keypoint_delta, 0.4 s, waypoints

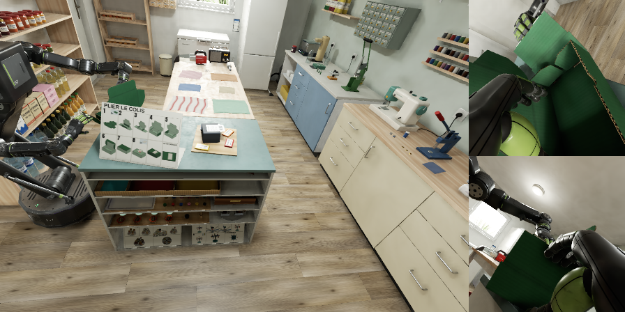R -780 772 1107, 24 41 88, 11 -91 39, 76, tips 15 1 125, 21 92 125, 4 92 125, -13 92 122, -28 94 108. L -660 729 1347, 21 97 -13, 33 6 94, 96, tips 15 23 117, 21 -102 125, 4 -102 125, -13 -103 122, -28 -101 104. Base. Camera 1701, 8 63 77, 99 -12 0

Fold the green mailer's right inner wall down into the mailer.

R500500500500496502499504499t500500500i500500500m500500500r500500499l500500500 L505557523510486523517510520t500498501i500501500m500501500r500500500l500500500
